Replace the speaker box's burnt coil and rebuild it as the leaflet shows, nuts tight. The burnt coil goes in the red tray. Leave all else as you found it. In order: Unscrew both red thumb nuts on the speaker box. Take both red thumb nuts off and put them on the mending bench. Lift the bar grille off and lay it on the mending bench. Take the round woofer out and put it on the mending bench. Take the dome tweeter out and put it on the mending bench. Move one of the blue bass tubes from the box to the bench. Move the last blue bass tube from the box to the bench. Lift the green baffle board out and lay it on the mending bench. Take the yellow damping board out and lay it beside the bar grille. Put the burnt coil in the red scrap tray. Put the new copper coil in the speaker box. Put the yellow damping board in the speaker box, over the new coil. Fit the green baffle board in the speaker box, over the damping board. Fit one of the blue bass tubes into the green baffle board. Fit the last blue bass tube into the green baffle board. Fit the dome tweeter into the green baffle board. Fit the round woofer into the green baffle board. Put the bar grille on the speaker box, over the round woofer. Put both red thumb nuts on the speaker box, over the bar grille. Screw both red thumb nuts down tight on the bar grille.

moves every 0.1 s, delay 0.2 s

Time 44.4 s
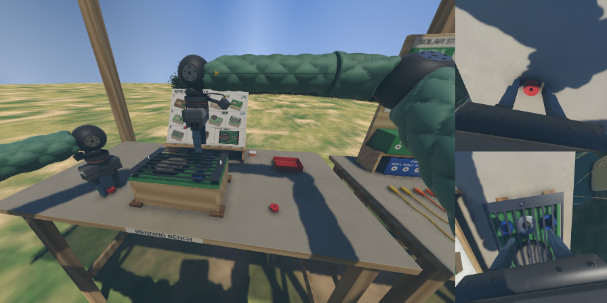C525 R474549368501600500491500400063e595498341 L387598370500600500544500590046e310555271

R479499506501503500500
R488502503501502500500e481502505
R495501501e490502503
R500499499e494502502
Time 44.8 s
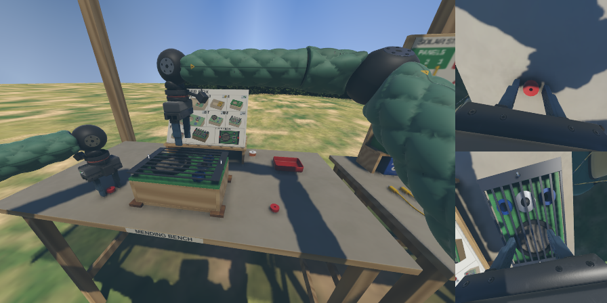C525 R462547372501600500485500401063e585497343 L387598370500600500544500590046e310555271

hold
hold
R501511499
R501524499
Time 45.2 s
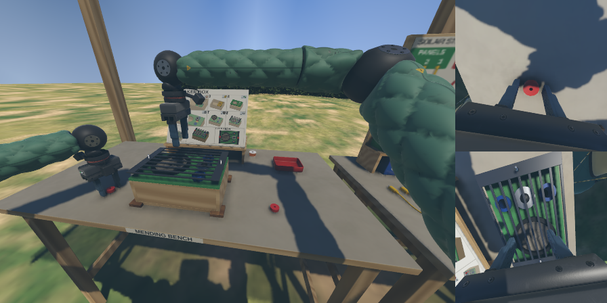C525 R461547372500600501484501401063e584496342 L387598370500600500544500590046e310555271

R502531499
R502531499
R501527498
R501521499
